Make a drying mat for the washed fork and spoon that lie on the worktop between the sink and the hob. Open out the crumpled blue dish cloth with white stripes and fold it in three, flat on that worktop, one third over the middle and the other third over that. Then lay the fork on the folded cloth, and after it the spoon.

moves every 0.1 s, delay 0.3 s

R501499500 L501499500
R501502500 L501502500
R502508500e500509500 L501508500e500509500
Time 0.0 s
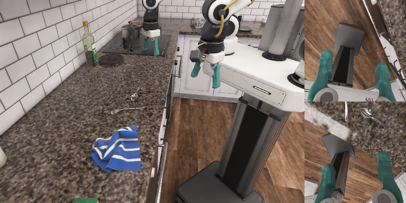C534 R497574458500600500442500582072e563478460 L540570386500600500442500581072e608479387

R502517500e501518500 L502517500e501518500
R502524500e501525500 L502525500e501525500
R501529500e497525500 L502529500e498525500
R501527499e497524500 L501527500e498524500
R501524499e499523500 L501524500e499523500
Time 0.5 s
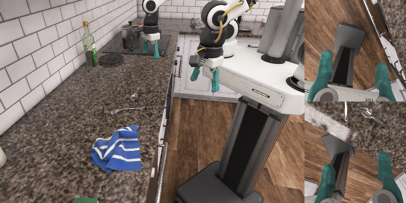C534 R497578458500600500442500582072e563481460 L540575386500600500442500581072e608482387

R501522500e501523500 L501522499e500523500
R502522500e501524500 L502522499e501524500
R502520500e503524500 L502520500e502524500
R502513500e505521500 L501514500e504521500
L501506500
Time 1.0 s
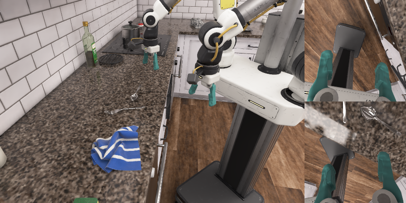C534 R497591458500600500442500582072e562492460 L540588386500600500442500581072e607494387

hold
hold
hold
R501500500
R501500499500500500460 L501500500500500500460
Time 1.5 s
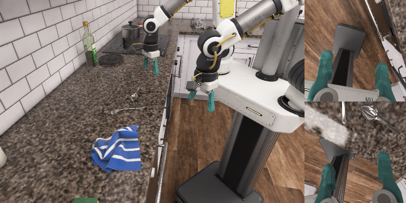C534 R498595458500600500442500582072e563500460 L540592386500600500442500581072e608501387

R500502494500501501460 L496503497500502501460
R499506487500503501460 L490507493500505502460
R496512475499506502461 L479514486499510503500
R494518464499509503500 L469520480499514504475
R492522457498511504500 L461524477499517504500
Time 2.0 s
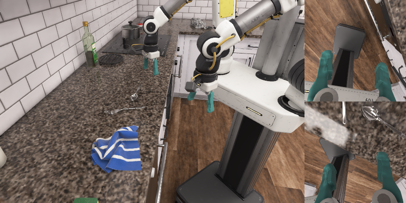C534 R497596457500600500443500582060e563500460 L539593385500600500443500582066e608501387

R492523455498511504500 L458526475499518505500
R492522455498511504500 L458526476498519505500
R492522454498511504500 L459526475498519506500
R493522454498512504500 L459525476498519506500
R492522454498512504500 L459525475499518506500
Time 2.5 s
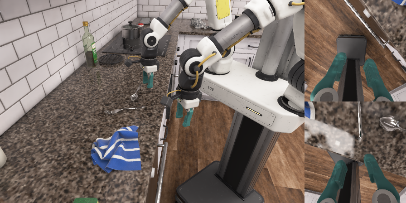C534 R494606439495600499456499590030e554502458 L522603375494600500465498594031e593507383

R492522454498511504500 L459525476499518506500
R492522455498511504500 L460525476499518506500
R494518463498509504500 L467520480499515505500
R496512473499507503500 L477514486499511504500
R499506485 L488507493499506503500
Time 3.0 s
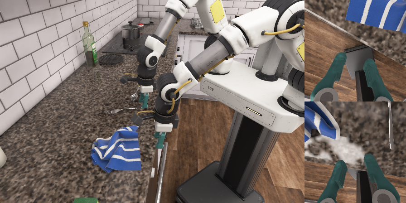C534 R489617418490599498474499596030e542507450 L503616364487599501495499600031e577521374

L495502498
hold
L501499500500500501500
L501499500
hold
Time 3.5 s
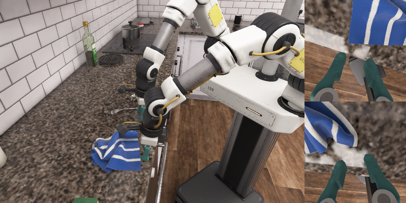C534 R488622408487599498482499598030e537512442 L494621359483599501508500600031e570530370

hold
R502498500 L502498501
hold
hold
hold
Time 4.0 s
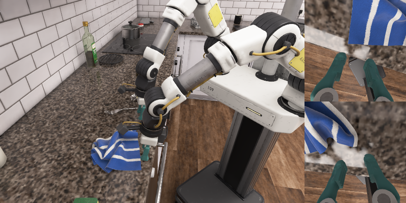C534 R488621408486599498481500598030e537512442 L494621359483598501508500600031e570530369

R497508499500501500500 L497508500
R492517497499503500500 L492517500
R487526495499504500500 L486527500
R485529495500504501500 L484530500
R489526496500503501500 L488527500
R494519498 L494520500
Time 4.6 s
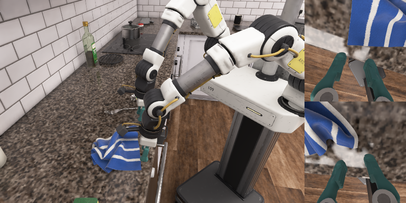C534 R487624408487599498483500599030e535514440 L493624359483598502508500600031e569533369

R499511499 L499511500
R501507501 L501506501
L501503500
L501501500
hold
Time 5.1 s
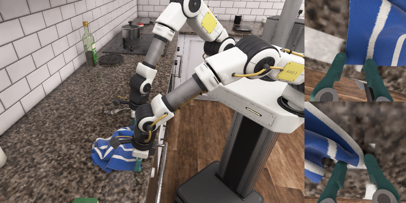C534 R482635406486599498487500599030e529522436 L487635359483599502508500600031e564544369

hold
hold
R501501500
R501502500
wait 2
R501502500500500500470 L501500500499500500490
L501500500499500500490
L501500500500500500490
L501500500500500500490
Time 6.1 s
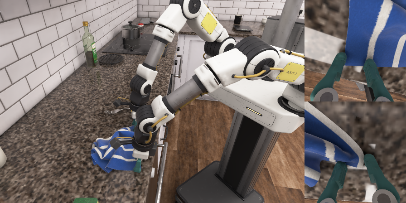C534 R482636406486599498487500599030e528522435 L487636359483598502508500600031e563544369

L501500499500500500490
L501500500500500500490
L501500500500500500490
L501500500500500500494
L501499500500500500495
